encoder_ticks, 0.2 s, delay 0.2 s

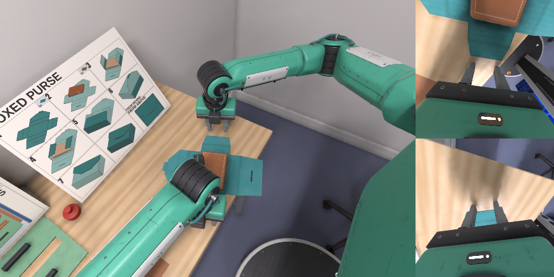R joints 56 50 -61 113 -111 100 -59, 527 -261 25, 1 -3 -100, -91 -42 1, 40. L joints 78 21 -93 119 -103 91 31, 409 8 25, -1 3 -100, -92 -38 0, 44. Torso joints 617. Base. Camera 275 134 645, 34 -46 -82, -85 -52 -6
2685,2619,1349,3333,786,3189,1376,40,2931,2283,992,3398,877,3081,2401,44,617,0,0,2048

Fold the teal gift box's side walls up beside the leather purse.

2680,2616,1348,3330,782,3186,1393,40,2928,2283,989,3397,873,3080,2400,40,617,0,0,2048
